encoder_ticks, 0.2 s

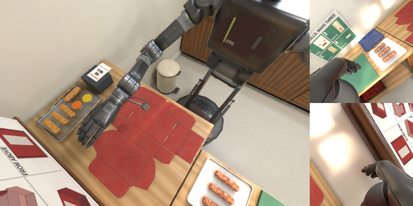R joints 47 24 -34 81 6 -35 15, 716 -193 1015, 71 -12 -69, 68 37 63, 96, tips 15 -12 123, 21 106 124, 4 106 125, -13 107 122, -28 104 102. L joints 9 68 45 134 85 -112 29, 284 400 1145, 0 0 -100, -100 0 0, 96, tips 15 12 123, 21 -106 124, 4 -106 125, -13 -107 122, -28 -104 102. Torso joints 322. Base. Camera 681 73 1539, -35 -33 -88, -67 74 -1
2587,2326,1655,2969,2120,1646,2218,96,15,-12,123,21,106,124,4,106,125,-13,107,122,-28,104,102,2146,2821,2560,3569,3013,768,2379,96,15,12,123,21,-106,124,4,-106,125,-13,-107,122,-28,-104,102,322,0,0,2048

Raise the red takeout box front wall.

2570,2324,1697,2954,2181,1532,2269,96,15,-12,123,21,106,124,4,106,125,-13,107,122,-28,104,102,2146,2822,2560,3569,3012,768,2379,96,15,12,123,21,-106,124,4,-106,125,-13,-107,122,-28,-104,102,322,0,0,2048
